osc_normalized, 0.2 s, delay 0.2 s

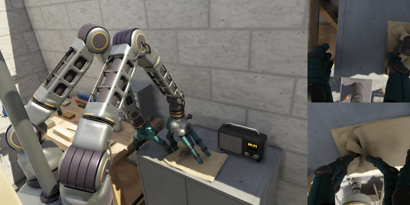R 679 -107 41, -1 -2 -100, -11 -99 2, 52, tips 0 -42 232, 37 164 207, 0 39 234, -37 164 207. L 637 74 20, 35 -2 -94, 10 -99 6, 202, tips 0 120 232, 37 -117 235, 0 -117 235, -37 -117 235. Camera -234 -768 935, 67 60 -44, 61 -78 -13

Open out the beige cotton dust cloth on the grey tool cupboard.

[-0.001, -0.001, -0.012, 0.000, 0.000, 0.000, 0.47, 0.000, 0.000, 0.000, 0.000, 0.000, 0.000, 0.000, 0.000, 0.000, 0.000, 0.000, 0.000, 0.000, -0.001, 0.000, 0.000, 0.000, 0.000, -1.00, 0.000, 0.000, 0.000, 0.000, 0.000, 0.000, 0.000, 0.000, 0.000, 0.000, 0.000, 0.000]
